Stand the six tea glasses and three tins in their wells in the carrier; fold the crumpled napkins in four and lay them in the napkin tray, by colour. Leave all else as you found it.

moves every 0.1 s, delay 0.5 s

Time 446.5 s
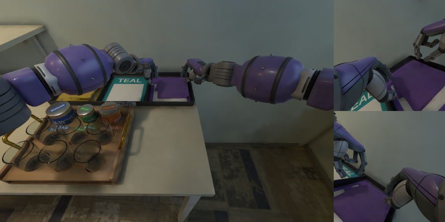C546 R517584388469585542474450583009t515536624i524559625m507560625r490540565e584535292 L483585386524595519477525406031t515476624i524430625m506430625r490460566e419540295 E500546

R492512509500500500500t501512496i499494497m499494497r500500497 L503510505
R493510507t501512496m499493498r500500497 L502509504
R495507505i498494498r500500497 L501507503
R498504502r500500497
Rm500495497r500500497
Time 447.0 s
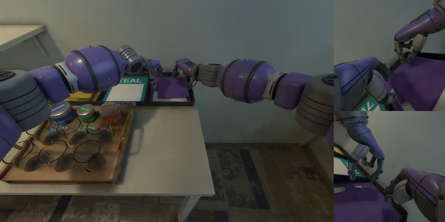C546 R508588397472583549458444571000t515541624i524552626m507553625r490540566e569542297 L486590392510596524464526410041t515481624i524425625m506425625r490460566e429541298 E500546

R500500500r500500497
Rr500501497 L500500500
hold
R500501500r500501498 L500501500
R500504500r500501498 L500503499
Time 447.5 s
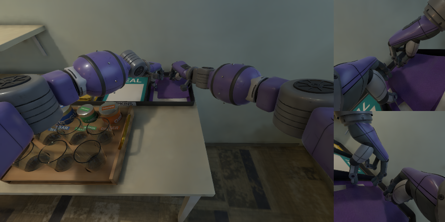C546 R505592400472583549458444571000t515544624i524551625m506550625r490540561e564544298 L487593393510596525465527410041t515481624i524425625m506424625r490460566e432542298 E500546

R500507501r500501499 L500505499
R500508501r500501499 L500506499
R499507500r500501499 L500505499
R499505500
L500502499
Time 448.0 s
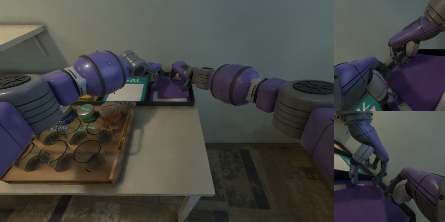C546 R505593400472583549458444571000t515544624i523551625m506550625r490541557e564545298 L487593393510596525465527410041t515481624i524425625m506424625r490460566e431542299 E500546

Lt501501501
R500501501 Lt501502501
hold
hold
R500501502 L500501500t501503500
